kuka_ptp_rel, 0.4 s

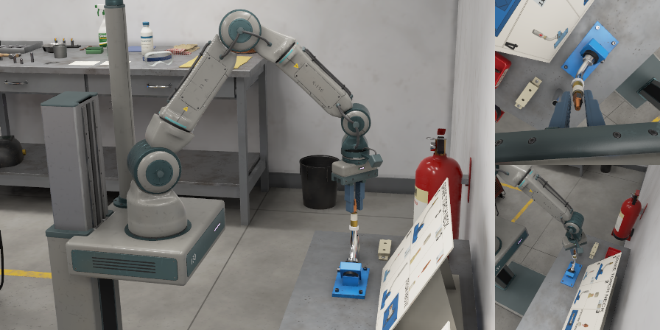R joints -34 31 -18 106 13 45 52, 525 163 193, 0 0 -100, -69 -72 0, 19. Torso joints 577. Base. Camera 743 -1686 918, -24 92 -31, 97 25 -3

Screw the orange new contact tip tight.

PTP_REL {A1 8.81, A2 -0.81, A3 11.44, A4 -0.21, A5 -8.18, A6 -0.47, A7 -39.20}
